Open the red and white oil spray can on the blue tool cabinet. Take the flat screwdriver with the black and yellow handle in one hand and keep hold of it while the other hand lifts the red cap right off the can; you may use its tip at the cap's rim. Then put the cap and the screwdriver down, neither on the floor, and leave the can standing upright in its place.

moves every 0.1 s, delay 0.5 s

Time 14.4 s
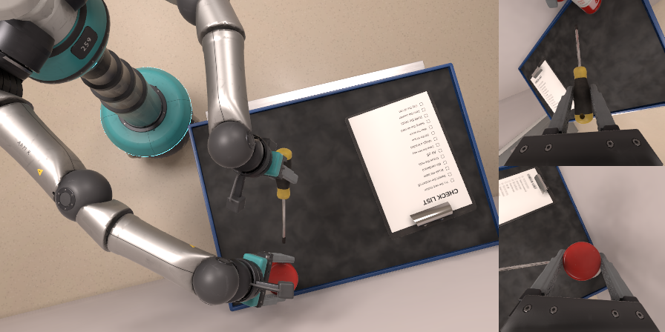C584 R520709212553584488477500403064e431675252 L519706263541590486412543521032e481668335

hold
hold
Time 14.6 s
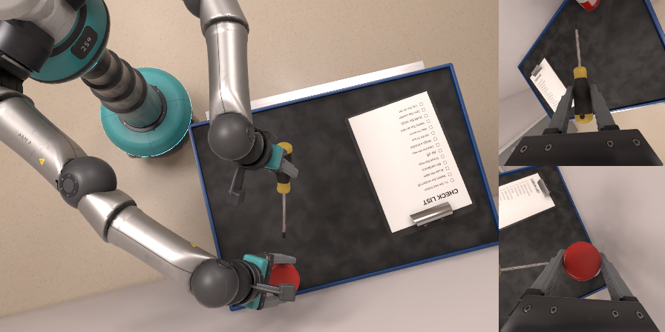C584 R520704212553584488478500403064e434671257 L519706265541590486412543521032e483667338

hold
hold
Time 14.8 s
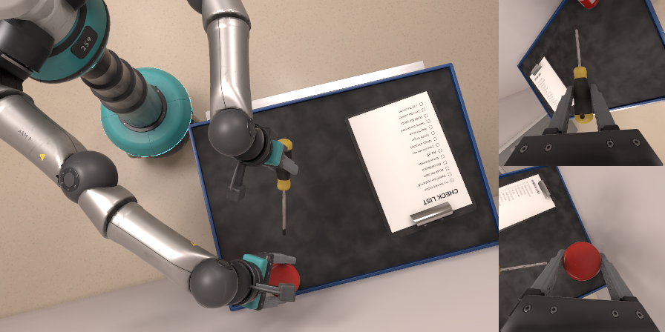C584 R520704212553584488477500403064e435669259 L519705266541590486412543521032e484667339

hold
R499501499
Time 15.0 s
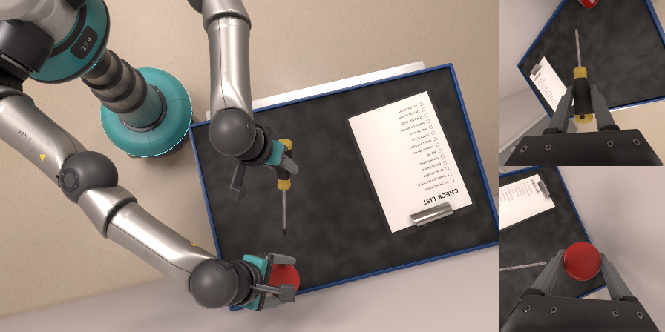C584 R520704212553584488477500403064e435669259 L519706266541590486412543521032e484667340

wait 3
R506500509500501500500e497504495 L497502502498499503500
R512500519500503500500 L495505503495499507500
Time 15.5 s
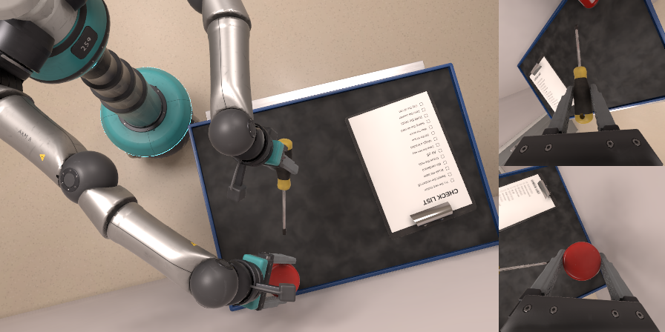C584 R520704212553584488477500403064e435669259 L519706266541590486412543521032e484667340

R517503527500505500500 L495510504492498510500
R519507532500507500500 L494515505491497512500
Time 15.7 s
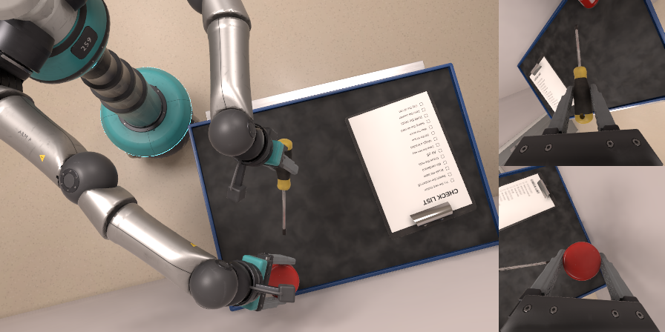C584 R519704212552584488477500403064e435669258 L519706266541590486412543521032e484667339

R518516531500510500500 L494519504490497513500
R515526526500511500500 L493521503490498513500
